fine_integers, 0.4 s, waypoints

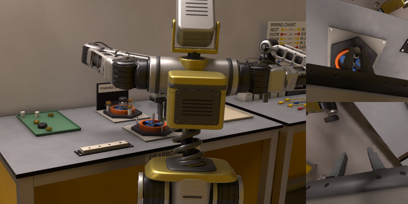R 319 -330 1021, 0 0 -100, 100 0 0, 50. L 281 77 932, 1 0 -100, -51 86 0, 17. Base. Camera -1325 172 1409, 97 -3 -25, -2 -100 4
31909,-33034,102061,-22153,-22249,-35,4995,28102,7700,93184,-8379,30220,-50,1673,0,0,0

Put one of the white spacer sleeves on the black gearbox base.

31913,-33081,102030,-22125,-22291,-65,4995,28150,7715,90367,-8283,30332,73,3,18,8,3
